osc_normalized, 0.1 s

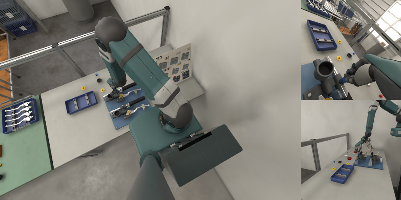R 495 216 122, -1 0 -100, 91 42 -1, 0, tips 15 43 124, 25 50 125, 6 51 124. Base. Head -25 68. Camera -8 149 933, 34 -16 -93, -42 -91 0

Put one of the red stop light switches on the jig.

[0.000, 0.000, 0.000, 0.000, 0.000, 0.000, 1.00, 0.000, 0.007, -0.003, 0.000, 0.000, 0.000, 0.000, 0.000, 0.000, 0.000, 0.000, 0.000, 0.000, 0.000]
